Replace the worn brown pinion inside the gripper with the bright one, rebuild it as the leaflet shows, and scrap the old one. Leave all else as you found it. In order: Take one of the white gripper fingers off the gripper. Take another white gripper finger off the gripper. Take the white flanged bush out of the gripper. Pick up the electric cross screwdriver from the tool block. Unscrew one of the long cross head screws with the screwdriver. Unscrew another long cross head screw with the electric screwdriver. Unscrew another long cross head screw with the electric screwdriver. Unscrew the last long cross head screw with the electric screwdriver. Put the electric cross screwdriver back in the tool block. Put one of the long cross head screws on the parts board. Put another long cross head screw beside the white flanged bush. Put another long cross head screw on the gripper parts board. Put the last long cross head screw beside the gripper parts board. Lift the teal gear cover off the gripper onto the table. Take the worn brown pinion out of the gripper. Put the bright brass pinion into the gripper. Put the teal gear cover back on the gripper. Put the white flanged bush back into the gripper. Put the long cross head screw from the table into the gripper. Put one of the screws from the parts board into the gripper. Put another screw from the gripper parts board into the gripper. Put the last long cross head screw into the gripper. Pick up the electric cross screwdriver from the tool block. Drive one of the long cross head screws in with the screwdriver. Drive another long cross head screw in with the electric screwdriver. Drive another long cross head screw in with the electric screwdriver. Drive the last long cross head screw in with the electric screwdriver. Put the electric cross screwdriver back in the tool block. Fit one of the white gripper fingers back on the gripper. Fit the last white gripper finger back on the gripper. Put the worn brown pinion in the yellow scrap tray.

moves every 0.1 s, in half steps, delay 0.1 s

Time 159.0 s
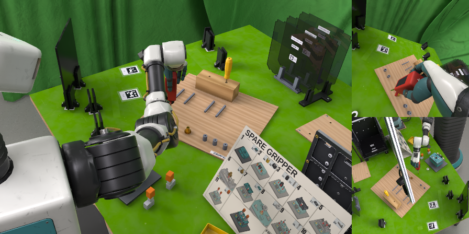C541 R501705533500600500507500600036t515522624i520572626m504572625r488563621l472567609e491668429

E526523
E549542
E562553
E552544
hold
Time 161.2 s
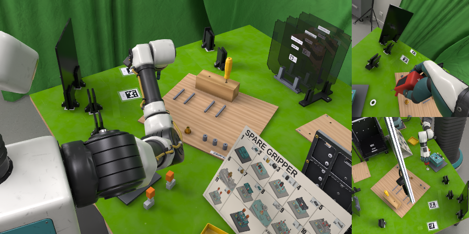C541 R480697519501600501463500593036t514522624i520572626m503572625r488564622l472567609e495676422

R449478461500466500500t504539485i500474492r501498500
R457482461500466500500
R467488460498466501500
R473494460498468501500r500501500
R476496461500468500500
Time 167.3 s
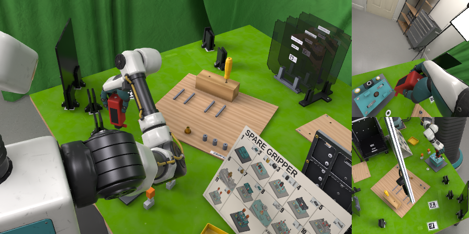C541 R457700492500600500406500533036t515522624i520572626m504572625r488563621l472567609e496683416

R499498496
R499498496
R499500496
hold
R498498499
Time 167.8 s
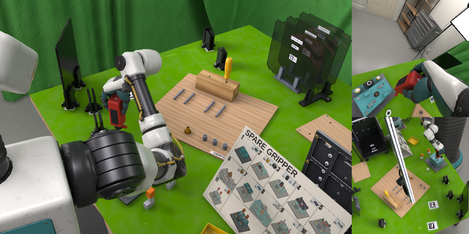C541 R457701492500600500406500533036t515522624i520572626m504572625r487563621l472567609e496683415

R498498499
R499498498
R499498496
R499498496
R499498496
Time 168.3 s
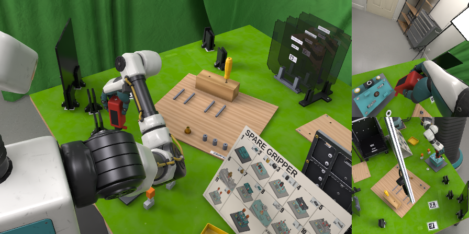C541 R457703492500600500406500533036t515522624i520572626m504572625r487563621l472567609e496683415

R499498496
R499500498
hold
hold
R499498496
R499494498
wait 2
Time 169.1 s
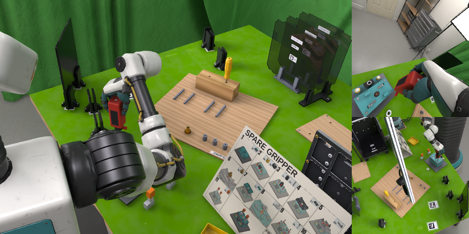C541 R457703492500600500406500533036t515522624i520572626m504572625r487563621l472567609e496683415

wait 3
R497496497
hold
R499498496
hold
hold
R499496498
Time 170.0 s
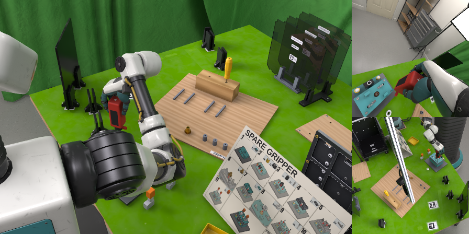C541 R457703492500600501406500533036t515522624i520572626m504572625r487563621l472567609e496683415

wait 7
R497498497
hold
hold
R499498498
hold
hold
R498494499
R498492499
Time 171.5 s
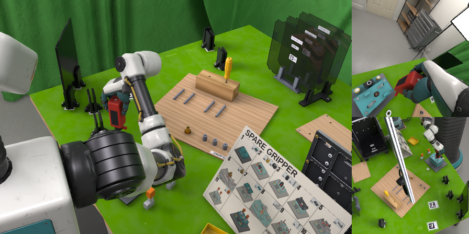C541 R457703492500600500406500533036t515522624i520572626m504572625r487563621l472567609e496683415

R498490499
R498488499
hold
hold
hold
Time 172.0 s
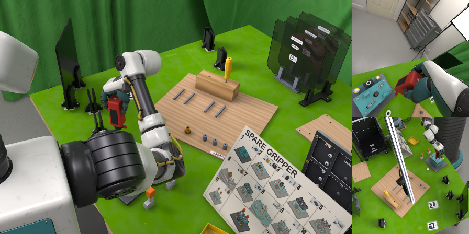C541 R457702493500600500406500533036t515522624i520572626m504572625r487563621l472567609e496683416

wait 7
R499494496
hold
R498494494
hold
hold
hold
hold
R499494496
hold
hold
hold
R500494500498500501500
hold
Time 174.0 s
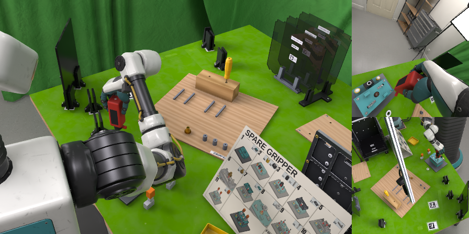C541 R457702492500600500406500533036t515522624i520572626m504572625r487563621l472567609e496683415

R501494502498500501500
hold
R499492498
R499492498500500500500
hold
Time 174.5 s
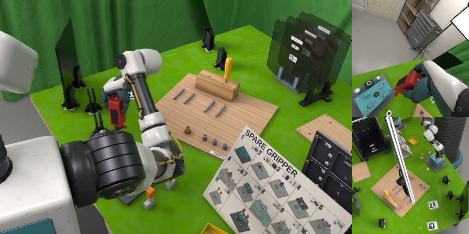C541 R457702493500600499406500533036t515522624i520572626m504572625r487563621l472567609e496682416

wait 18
R497496497
hold
hold
hold
hold
hold
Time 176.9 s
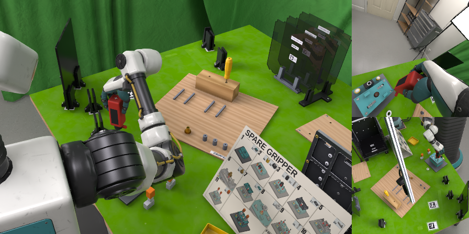C541 R457702493500600499406500533036t515522624i520572626m504572625r487563621l472567609e495682416

hold
hold
hold
R499494498
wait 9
R499496496
R499498496
R499500496
hold
R499498498
R499498498
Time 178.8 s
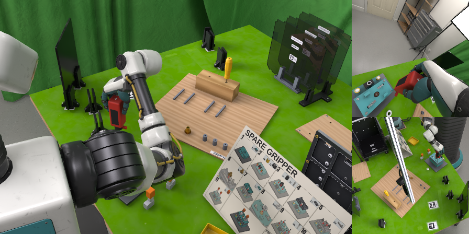C541 R457703493500600499406500533036t515522624i520572626m504572625r487563621l472567609e495682416

R499500498
hold
hold
R499498496
hold
R499496498
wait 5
R498500499
hold
R499502496
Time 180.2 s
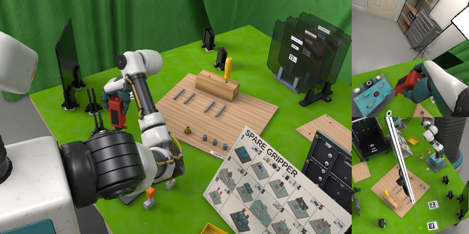C541 R457703494500600499406500533036t515522624i520572626m504572625r487563621l472567609e495682416

R499502496
hold
R499504498
hold
hold
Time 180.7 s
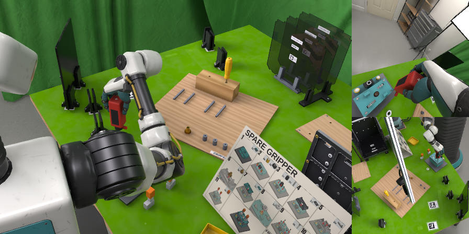C541 R457703493500600499406500533036t515522624i520572626m504572625r487563621l472567609e495682416

hold
hold
R499504498r501496499
R499494498500500500500
hold
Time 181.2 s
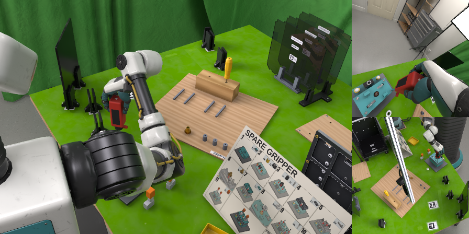C541 R457703493500600499405500532036t510522624i521571625m505574625r487563621l472567609e495682416

R498496501
hold
Rt510540484r500498499
hold
R499500496
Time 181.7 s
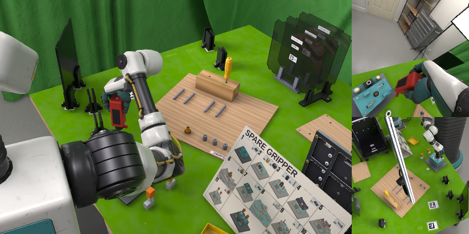C541 R457703494500600499405500532036t510521624i521570625m505573625r487562621l472567609e495682417

R499502496
R499504496
hold
R501506498
hold
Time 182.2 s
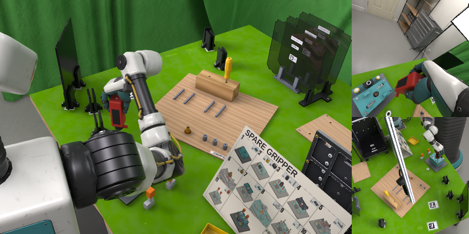C541 R457703494500600499405500532036t510522624i521571625m505574625r487563621l472567609e495682416

Rr501497499
hold
R501508498
hold
hold
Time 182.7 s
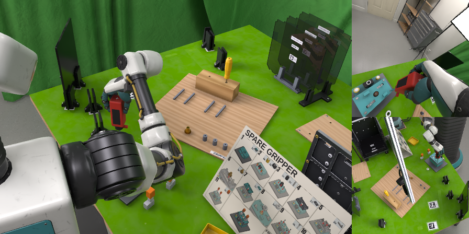C541 R457703494499600499405500532036t509522624i521571625m505574625r487562621l472567609e495682416

hold
hold
R501508496
hold
hold
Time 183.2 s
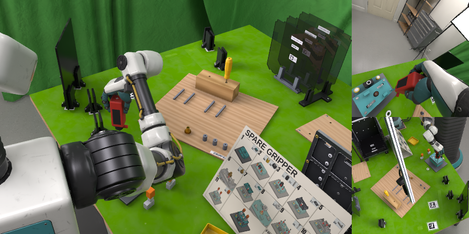C541 R457703493499600499405500532036t508522623i521571625m505574625r487562621l472567609e496682416

hold
hold
hold
hold
hold
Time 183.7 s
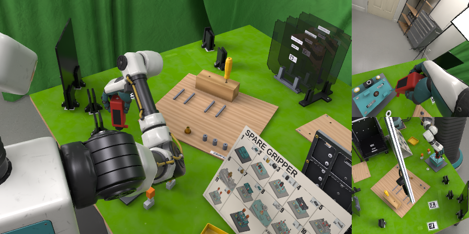C541 R457703493499600499405500532036t507522623i521570625m505574626r487563621l472567609e496682416

hold
hold
hold
hold
hold
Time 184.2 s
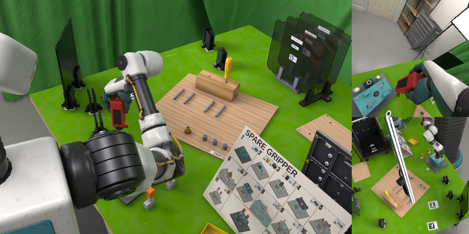C541 R457703493499600499405500532036t505522623i521570625m505575626r487563621l472567609e496682416

hold
hold
Rt509540485r501500500
hold
R499506498498502499500r501497499
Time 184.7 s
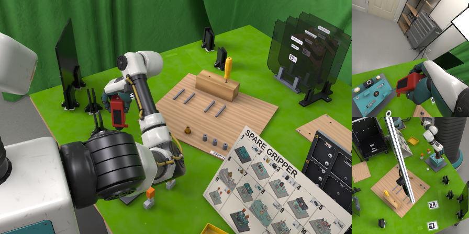C541 R457703493499600499405499532036t505522623i521570625m505575626r487563621l472567609e496682416

hold
hold
R499504498
hold
R500506500
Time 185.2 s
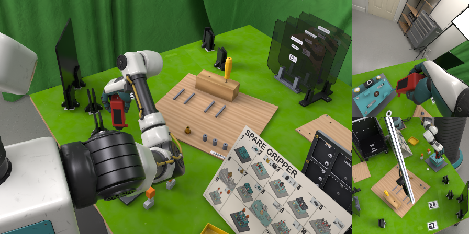C541 R457703493499600499405500532036t507522623i521570625m505574626r488562620l472567609e495682416

hold
hold
hold
hold
hold
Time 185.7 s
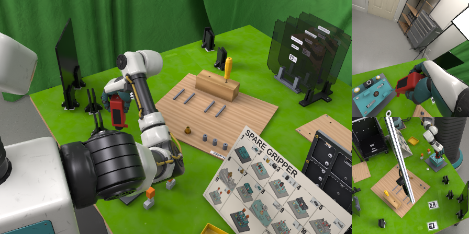C541 R457703494500600499405500532036t509521623i521570625m505574626r488561620l472567609e495682417

hold
hold
hold
R499506498
hold
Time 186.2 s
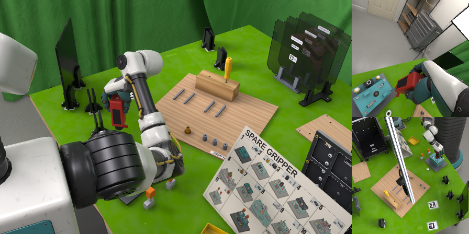C541 R457703494500600499405500532036t510521624i521571625m505574626r488561620l472567609e495682417

hold
hold
hold
hold
hold
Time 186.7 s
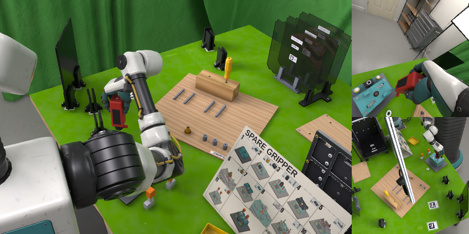C541 R457704494500600499405500532036t510521624i521571625m505574626r488561620l472567609e495682417

hold
hold
hold
hold
hold
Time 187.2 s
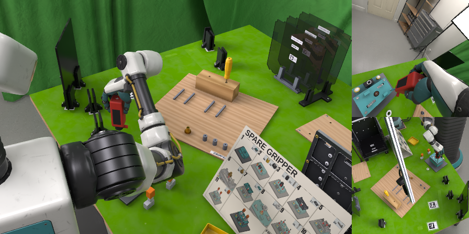C541 R457704494500600499405500532036t509521624i521571625m504574626r488561620l472567609e495682416

hold
hold
hold
R498496499500500500500
Rr500500501
